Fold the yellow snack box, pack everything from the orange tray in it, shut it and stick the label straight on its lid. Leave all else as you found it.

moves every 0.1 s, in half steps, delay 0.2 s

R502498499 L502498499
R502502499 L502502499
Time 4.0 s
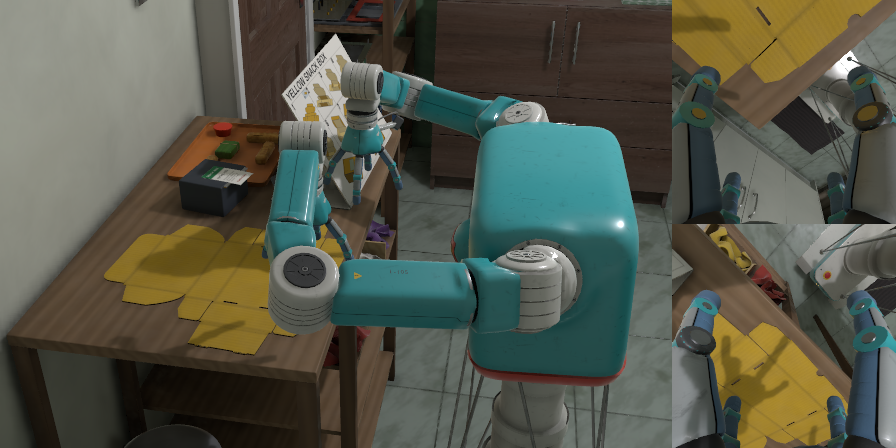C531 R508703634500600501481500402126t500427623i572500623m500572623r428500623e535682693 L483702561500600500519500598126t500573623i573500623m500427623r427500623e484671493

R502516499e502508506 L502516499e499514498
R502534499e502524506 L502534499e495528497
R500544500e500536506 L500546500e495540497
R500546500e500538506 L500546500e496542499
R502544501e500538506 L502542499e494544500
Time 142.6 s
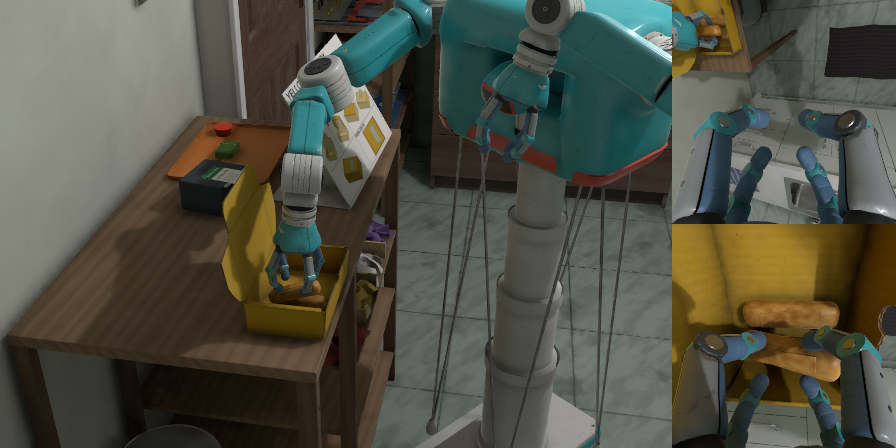C531 R476717579489599491554498416047t500469622i529500622m500530622r470500623e486655656 L557645546467594489581534547038t500526623i526500623m500475623r474500623e628620511

R537458597t500498501i503500501
R537460597i503500501m500502501
R535462597502500501500
R522458598
R507454598503502500500
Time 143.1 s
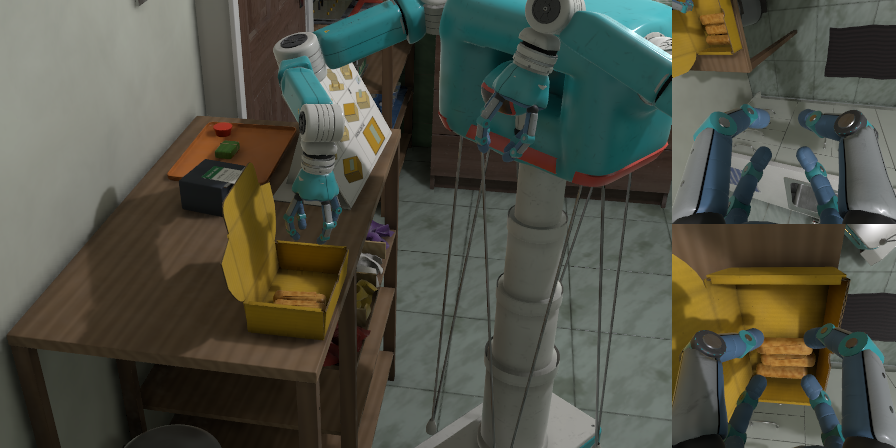C531 R485706605488599492554500416052t500467623i532500623m500533623r467500623e476652680 L557645546467594489581534547038t500526623i526500623m500475623r474500623e628620511

R484452593503502502500
R463450589505502503500
R448450581505502503500
R440450575504502505500
R437452573504502505500
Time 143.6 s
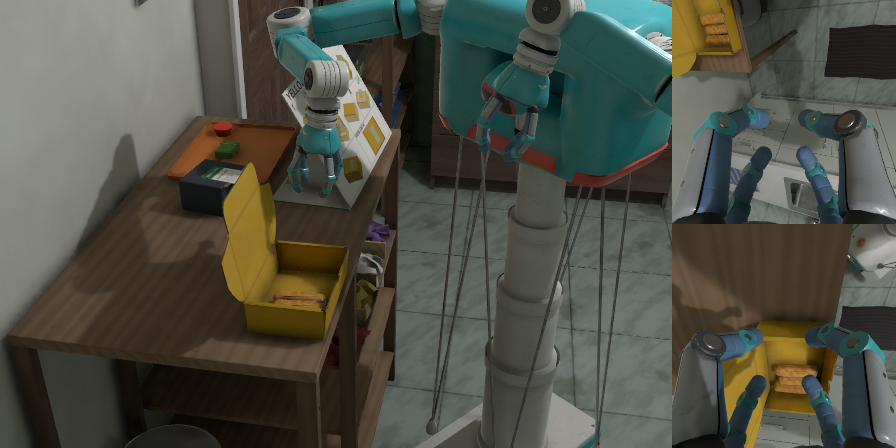C531 R481695627485599494553503415052t500467623i533500623m500533623r467500623e473642703 L557645546467594489581534547038t500526623i526500623m500475623r474500623e628620511

R434454573504502505500
R432462577504502505500
R432472577504502505500
R428486579504502505500
R426498578504502505500
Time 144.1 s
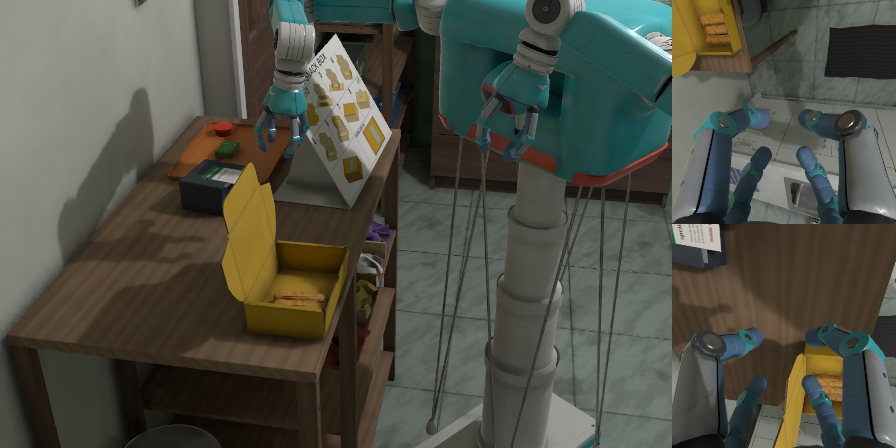C531 R463684648481598498551508414052t500467623i533500623m500533623r467500623e476632723 L557645546467594489581534547038t500526623i526500623m500475623r474500623e628620511

R426510578503502507500
R427516576503502507500
R429520577504502505500
R432522580505502506500e520482531
R439522584504502508500e519482528
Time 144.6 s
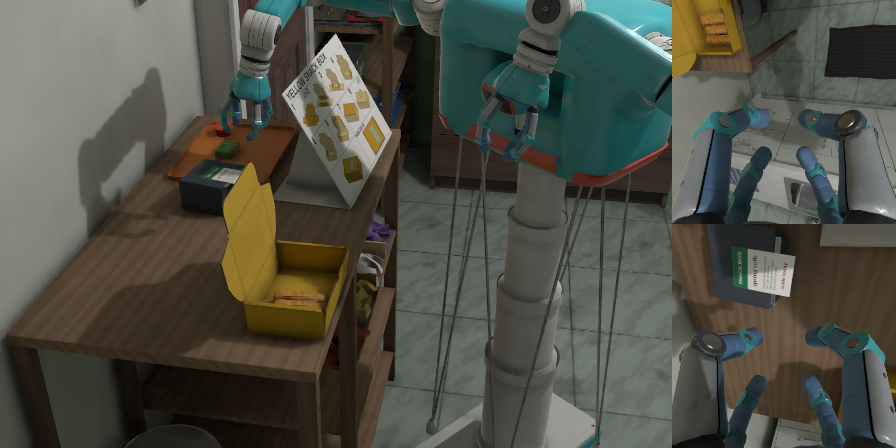C531 R441687671476597501549513414052t500467623i533500623m500533623r467500623e483628736 L557645546467594489581534547038t500526623i526500623m500475623r474500623e628620511

R445522589503502507500
R456524594504502505500
R465526600504500505500
R478526602502500504500
R486524605502502504500
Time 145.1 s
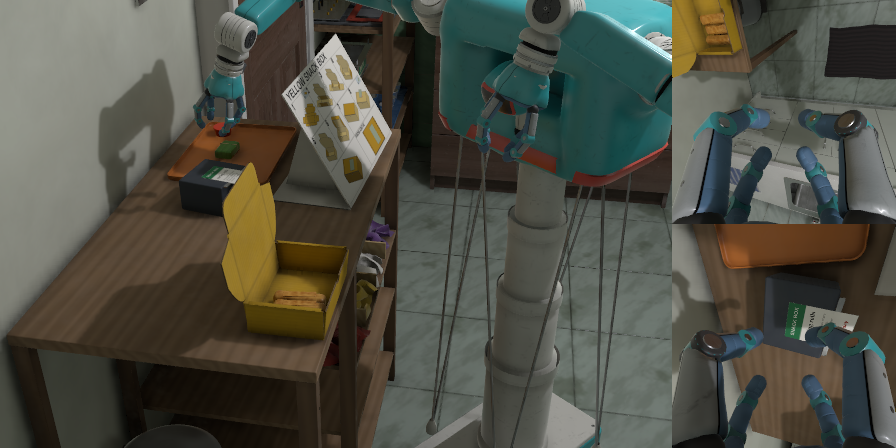C531 R427695695471596505547519414052t500467623i533500623m500533623r467500623e489623744 L557645546467594489581534547038t500526623i526500623m500475623r474500623e628620511

R491522604502502504500
R493524605502502504500
R493526605502502504500
R493524605502500504500
R493524605502500504500
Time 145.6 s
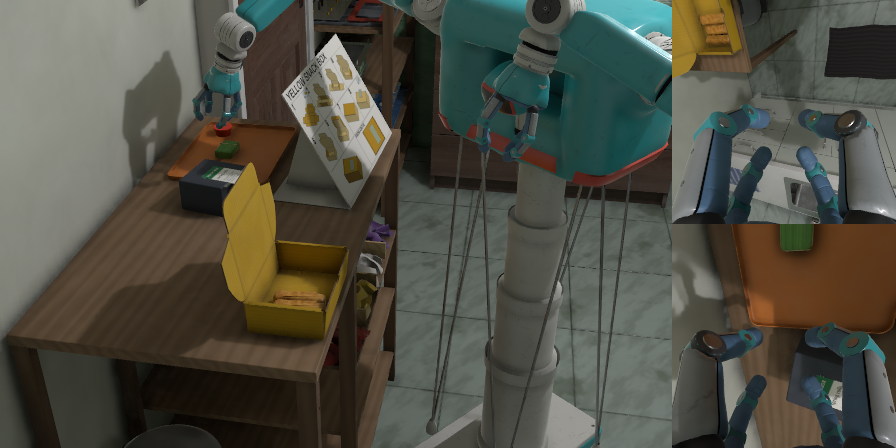C531 R423702723468594507545522413052t500467623i533500623m500533623r467500623e496618751 L557645546467594489581534547038t500526623i526500623m500475623r474500623e628620511

R493524605502502504500
R493526605502502504500
R493526605502502504500
R493524605502500504500
R492524606503500502500
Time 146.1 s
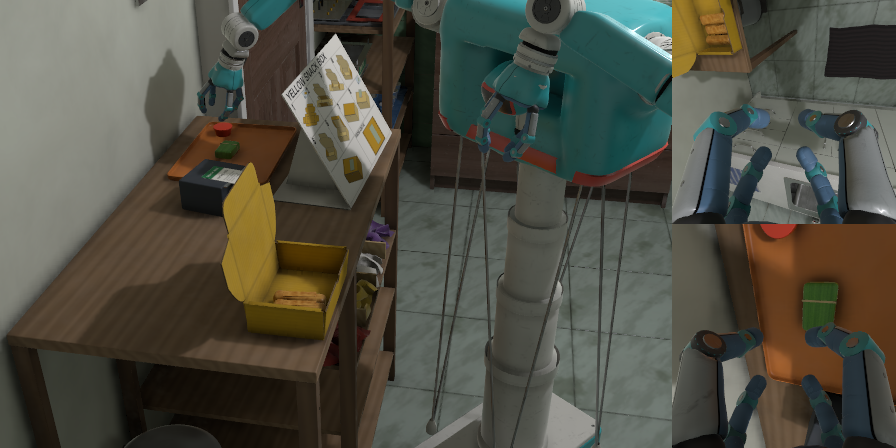C531 R421710751465593509544525413052t500467623i533500623m500533623r467500623e498618753 L557645546467594489581534547038t500526623i526500623m500475623r474500623e628620511

R492524606505502503500
R495524599
R496512561502500504500
R501502520
R502496501
